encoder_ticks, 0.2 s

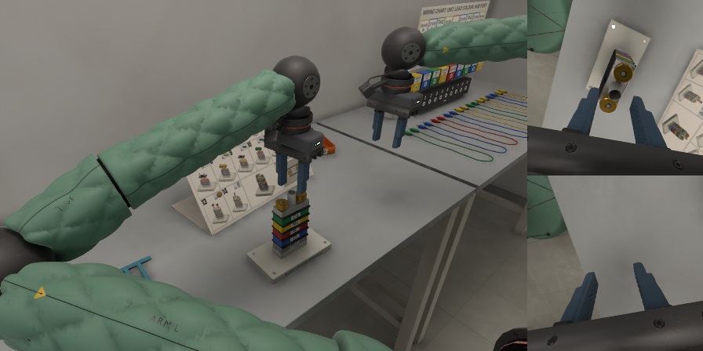R joints 126 29 -102 110 -59 86 -36, 631 7 220, 0 0 -100, 93 38 0, 46. L joints 113 64 -84 128 115 -104 10, 539 284 197, 0 0 -100, 85 53 0, 40. Torso joints 477. Camera -14 489 561, 83 -22 -51, -26 -96 -2
3482,2378,888,3297,1379,3025,1639,46,3336,2778,1087,3508,3352,867,2160,40,477

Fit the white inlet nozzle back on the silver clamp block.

3482,2378,888,3297,1379,3025,1639,46,3364,2784,1100,3492,3384,838,2151,80,477
